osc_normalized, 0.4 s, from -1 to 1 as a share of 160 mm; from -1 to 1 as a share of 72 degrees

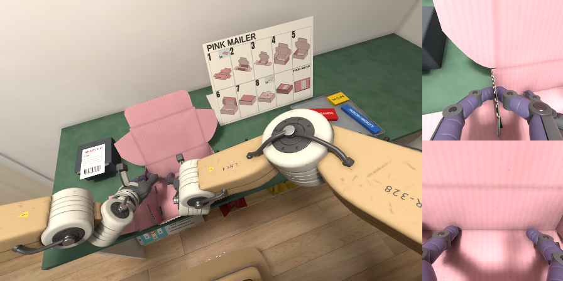R 491 -17 17, 70 2 -71, 3 -100 0, 95, tips 0 -56 146, 0 56 147. L 491 111 59, 70 -14 -70, -11 -99 9, 0, tips 0 9 145, 0 -4 145. Base. Camera 179 -48 610, 55 -12 -83, -31 -95 -7

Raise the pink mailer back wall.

[0.001, -0.002, 0.000, 0.000, 0.000, 0.000, -0.27, 0.000, 0.012, 0.003, 0.000, -0.005, -0.006, -0.003, 0.005, -0.005, 0.000, 0.000, 0.000, 1.00, 0.000, 0.000, 0.000, 0.000, 0.000, 0.000, 0.000, 0.000, 0.000]
